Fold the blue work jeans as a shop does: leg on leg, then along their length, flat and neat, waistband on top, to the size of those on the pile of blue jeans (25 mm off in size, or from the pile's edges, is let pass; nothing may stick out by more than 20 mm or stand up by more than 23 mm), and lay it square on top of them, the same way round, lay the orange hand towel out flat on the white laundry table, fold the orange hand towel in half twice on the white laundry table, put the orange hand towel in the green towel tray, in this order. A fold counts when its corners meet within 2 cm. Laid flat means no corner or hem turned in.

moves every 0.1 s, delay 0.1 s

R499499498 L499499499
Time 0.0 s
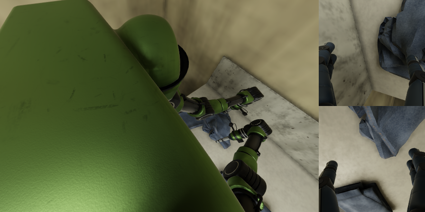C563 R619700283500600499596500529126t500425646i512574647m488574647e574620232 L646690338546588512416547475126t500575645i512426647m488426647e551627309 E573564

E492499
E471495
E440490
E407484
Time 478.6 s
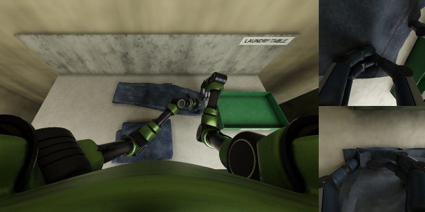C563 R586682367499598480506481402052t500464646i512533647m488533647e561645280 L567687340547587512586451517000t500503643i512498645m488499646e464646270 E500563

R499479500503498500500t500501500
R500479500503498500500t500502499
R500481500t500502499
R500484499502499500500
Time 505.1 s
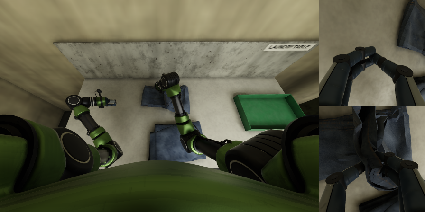C563 R506660364528591530596476483004t500491643i512511645m488512645e539647274 L413671345534586539592461504000t500503643i512498645m488499645e431651259 E500563

R465519503493502493500
R465520502493502493500m500490496
R465520502493502493500
R465521501493502492500
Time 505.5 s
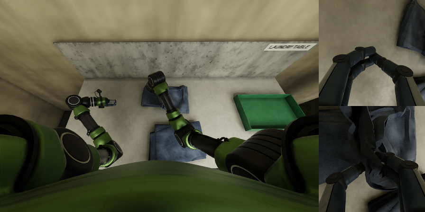C563 R495667365538590522592466483004t500491643i512511645m488512645e531643280 L413671345534586539592461504000t500503643i512498645m488499645e431651258 E500563

R466522502493502492500
R467523502493502493500
R469525502494502493500
R471526502495502494500
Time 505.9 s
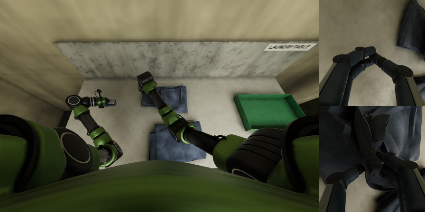C563 R484674366546588513588456484004t500491642i512511645m488512645e523638286 L413671345534586539592461504000t500503643i512498645m488499645e431651258 E500563

R475525501495501494500
R479522500496500495500
R484517500497500496500
R488513500498500498500i500490496
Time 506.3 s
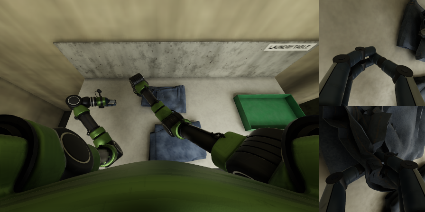C563 R475683367553584507584448485004t500491642i512511645m488512645e515631292 L413671345534586539592461504000t500503643i512498645m488499645e432651258 E500563

R492507499499500499500
hold
R499500499
hold
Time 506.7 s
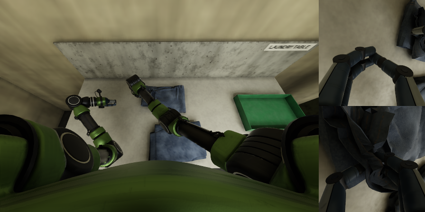C563 R472686367555583505583446486004t500491642i512511645m488512645e511628294 L413671345534585539592461504000t500503643i512498645m488499645e432651258 E500563

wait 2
R499498499
R497497499501501501500t500507497i500492497m500492497
R495496499501500502500t500495501i500504500m500503500
R494496500501500502500t500491503i500506501m500505501
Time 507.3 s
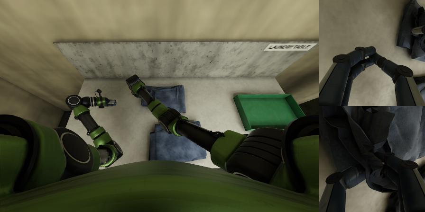C563 R471686367555583505583446486004t500491643i512511645m488512645e511628294 L413671345534585539592461504000t500503643i512498645m488499645e431651258 E500563

R494496500501500502500t500482503i500516501m500515501
R494496500502500502500t500490502i500509501m500508501
R494496500t500484500i500512500m500512500
R495497499502500502500t500480499i500513500m500513500
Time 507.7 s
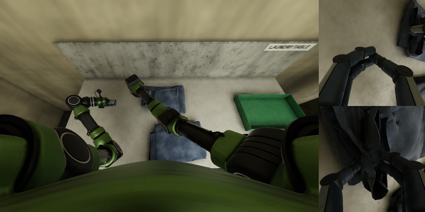C563 R469685368553584506584448485029t500476646i512522646m488522646e511627294 L413671345534585539592461504000t500503643i512498645m488499645e432651258 E500563

R497498499t500480498i500511500
Rt500488499
R500499499t500502500m500503500
Rt500507501
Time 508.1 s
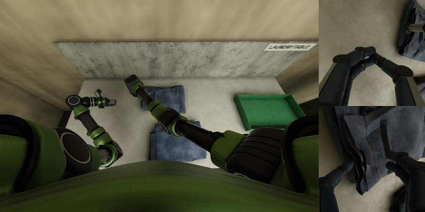C563 R468685368552585508585449484061t500456645i512534647m488534646e510627294 L413671345534585539592461504000t500503643i512498645m488499645e432651258 E500563

Rt500507501
hold
Rt500502500
hold
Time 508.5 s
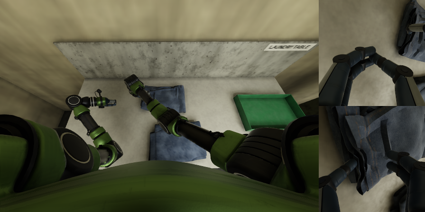C563 R468685368552585508585449484054t500463646i512535647m488535646e510627294 L413671345534585539592461504000t500503643i512498645m488499645e432651258 E500563

R497499499501500501500
R492499499502499503500
R483499499504499506500
R476500500506498509500
R467498501508497512500
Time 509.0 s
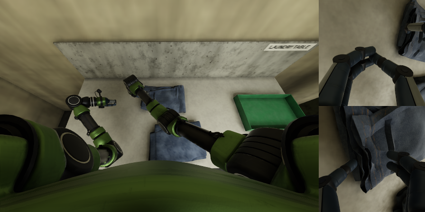C563 R464685368549587510587453484054t500464645i512535647m488535646e510627293 L413671345534585539592461504000t500503643i512498645m488499645e432651258 E500563

R462494501510496514500
R469482500511496515500
R485468498511496514500
R506461494510497512500
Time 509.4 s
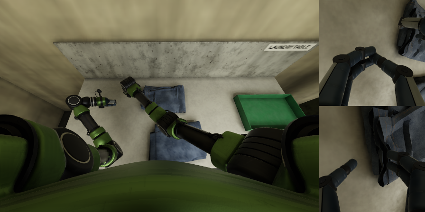C563 R453682369535591522593468483054t500464645i512535647m488535646e509629291 L413671345534585539592461504000t500503643i512498645m488499645e432651258 E500563

R522461489508497510500
R535470485506498509500
R545478482505499507500
R550485481504500506500
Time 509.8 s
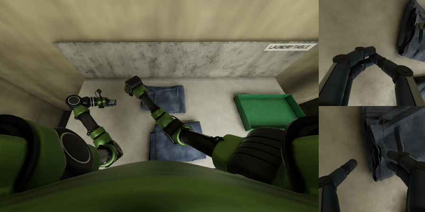C563 R458670366523592531597481484054t500464645i512535647m488535646e517637283 L413671345534585539592461504000t500503643i512498645m488499645e432651259 E500563

R552489482503500505500
R552491482502500504500
R552491482502500504500
R551491482502500504500
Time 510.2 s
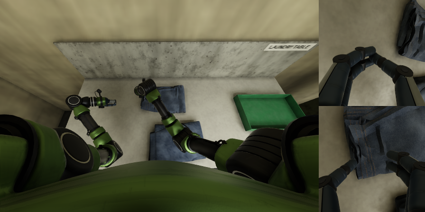C563 R475667360517592535598488484054t500464645i512535647m488535646e530645274 L413671345534585539592461504000t500503643i512498645m488499645e431651259 E500563

R550491482502500505500
R550492482503501505500
R550492480503501504500
R550492480503500504500
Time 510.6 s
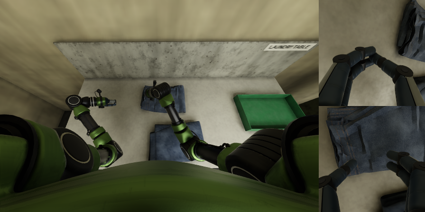C563 R491664355512592537598494483054t500464645i512535647m488535646e540649264 L413671345534585539592461504000t500503643i512498645m488499645e431651259 E500563

R550492481502500504500
R551492483502500505500
R551493484502500505500
R553496486502500505500
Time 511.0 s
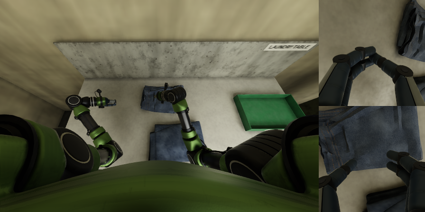C563 R507661349507591540599500483054t500464645i512535647m488535646e548652253 L413671345534585539592461504000t500503643i512498645m488499645e431651259 E500563

R554499489502500504500
R555502493501501504500
R555503496501501504500
R555504498500501505500
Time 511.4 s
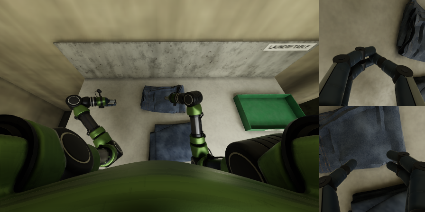C562 R524661346502591542598506483054t500464645i512535647m488535646e551652244 L413671345534585539592461504000t500503643i512498645m488499645e431651259 E500563

R555504499500500505500
R555505498500500505500
R556505498500500504500
R555504498500501504500
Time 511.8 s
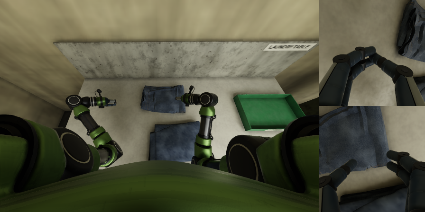C563 R542663345496591542598512483054t500464645i512535647m488535646e551652241 L413671345534585539592461504000t500503643i512498645m488499645e431651259 E500563

R553504499500501504500
R552504499500501504500
R552506500500500504500
R549505499500500504500
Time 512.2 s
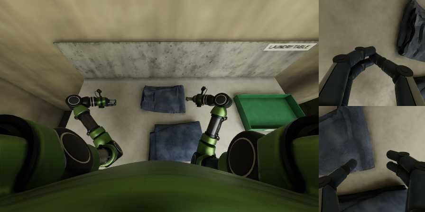C562 R559664345491590542597517483054t500464645i512535647m488535646e550652244 L413671345534585539592461504000t500503643i512498645m488499645e431651259 E500563

R544504499500500504500
R536502498
R528502498500500502500
R518501498
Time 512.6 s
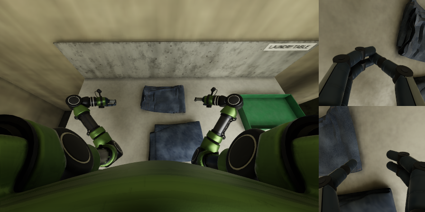C563 R572665345487590542596522483054t500464645i512535647m488535646e553652249 L413671345534585539592461504000t500503643i512498645m488499645e431651259 E500563

hold
R504500499
hold
hold
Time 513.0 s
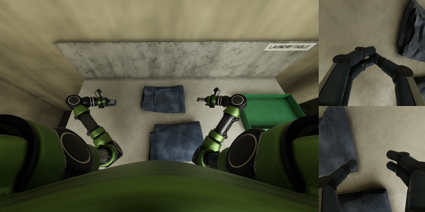C563 R576666345487590542596522483054t500464645i512535647m488535646e555652251 L413671345534585539592461504000t500503643i512498645m488499645e431651259 E500563

hold
hold
hold
R499499499
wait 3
R498501502500501502500 L503500502499500499500
R497502504499501504500t500497500i500503500m500503500 L507501505498500497500m500508496
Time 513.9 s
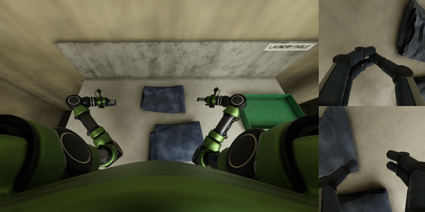C563 R576666345487590542596522483054t500464645i512535647m488535646e555652251 L413671345534586539592461504000t500503643i512498645m488499645e431651259 E500563

R495503508497502507500 L513502510496500495500t500495497i500503498m500503497
R493504511495502510500t500496500i500504500m500504500 L518503514495500492500t500501500i500497500m500497499
R490506515494502514500t500497500i500504500m500504500 L523505519493500490500t500515502i500485502m500486501
R488507518493502516500t500496500i500504500m500504500 L528506523492500488500t500508502i500493501m500492501
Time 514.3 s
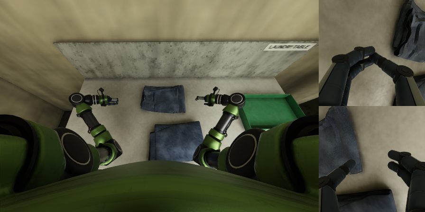C562 R574667348480590539594529480060t500461645i512538646m488538646e556652253 L417672349540585535590456506000t500504643i512496645m488497645e430650261 E500563

R486509520493503518500t500496500i500505500m500504500 L531507525492500487500t500514502i500487501m500486501
R485509521493503519500t500496500m500504500 L533507527492500487500t500504501i500495501m500494501
R485510521493503519500t500493500i500507500m500507500 L533507527491499487500t500511500i500488500m500488500
R486510521493503519500i500506500 L533507527491499486500t500504500i500496500m500496500
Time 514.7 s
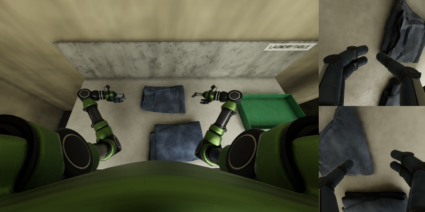C563 R569670354463587533585546475069t500456645i512542647m488542646e559651259 L428675357551582526583445511016t500517646i512484647m488485646e429649266 E500563

R486511520492503518500m500505500 L532508525491500486500t500511500i500489500m500489500
R486512519493502517500 L532509524492501487500t500503500i500496500m500496500
R483514518495496514500 L534512521494505490500t500511500i500489500m500489500
R480516517498489511500 L536514518497509493500t500503500i500497500m500496500
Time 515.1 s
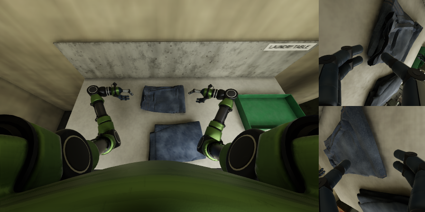C563 R564674361447580527574559468079t500451645i512547647m488548646e562649265 L439678365563575518573434517033t500526646i512476647m488476646e427647274 E500563

R478518517501484508500 L536516515500513496500t500511500i500489500m500489500
R478519516502482507500 L535517513501514497500t500516500i500484500m500484500
R480517514502483506500 L532516511501513498500t500518500i500481500m500481500
R482515511502485505500 L527513509501511498500t500513500
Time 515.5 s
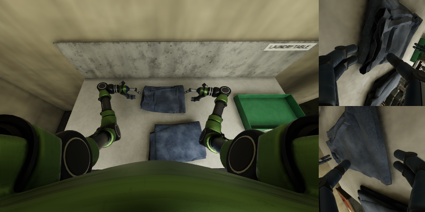C563 R557680366435575517572567480080t500451645i512548647m488548646e566646274 L450683370569572508572431508060t500539646i512462647m488463647e427644283 E500563

R485512508502489504500 L521510507500509498500
R488509505501491503500 L516507505500507498500
R493505503
L505501501
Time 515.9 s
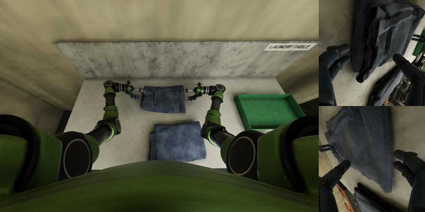C563 R552684369430571509571570491080t500451645i512548647m488548646e568642283 L458687372571570501570429501079t500549646i512452647m488452647e428640290 E500563

hold
hold
hold
R499502499 L500501499
R498504499 L501504498
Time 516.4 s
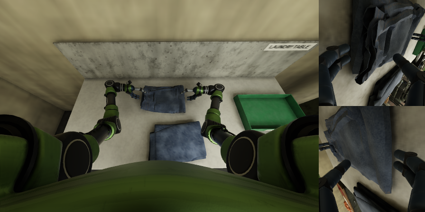C563 R552685369430571508571570492080t500451645i512548647m488548646e568641285 L458687372571570500570429500079t500549646i512452647m488452647e428640292 E500563

R497508499 L503507498
R496510499 L504509498501501500500
R495511499 L505510498
R495511499501500501500 L506510498
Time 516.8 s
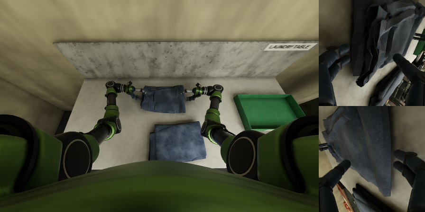C563 R551687369430571508570570492080t500451645i512548647m488548646e568641285 L459689372571570500570429499079t500549646i512452647m488452647e428639292 E500563

R493508500 L508508498
R491506500 L510505498
R490502500 L510502498
R491501500 L509500498
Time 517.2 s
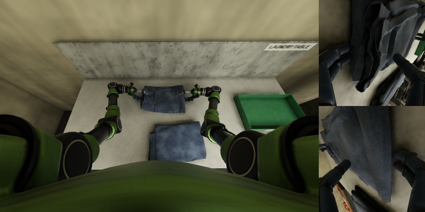C563 R548690370429570509570571492080t500451645i512548647m488548646e568641286 L462692372571570500570429499079t500549646i512452647m488452647e429639292 E500563

hold
R497500499
hold
hold
hold
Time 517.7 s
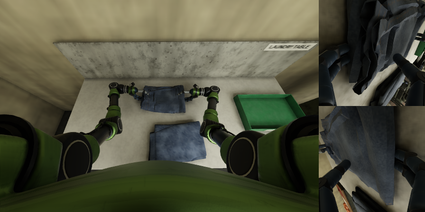C563 R547690370430570509570571492079t500451645i512548647m488548646e567641285 L464692372571570500570429499080t500549646i512452647m488452646e430640292 E500563

hold
R496499499 L503499499
R493499499 L506499499
R491499499499499500500i500501500 L509499499
R491499499 L510500499
R490499499m500501501 L510499500500499500500
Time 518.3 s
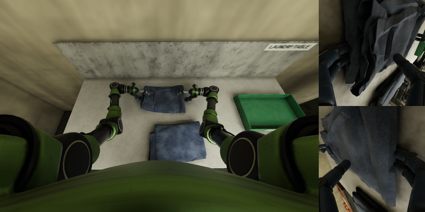C563 R545690370430571508570571492080t500451645i512548646m488548646e566642285 L466692372571570500570429499080t500549646i512452647m488452646e431640291 E500563

R490499499 L509499500
R490499499 L509499500
R490499499 L509499499500500500500
R490499499 L510499499
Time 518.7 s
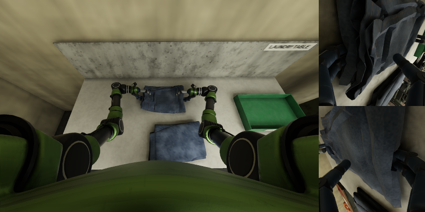C563 R542690370430571507570571492080t500451645i512549646m488548647e565642285 L468692372571570500570429500080t500549646i512452647m488451646e432641291 E500563

R490500499500500500500 L509499499m500501500
Ri500499500 L507499499
Rm500500499 Li500501500
hold
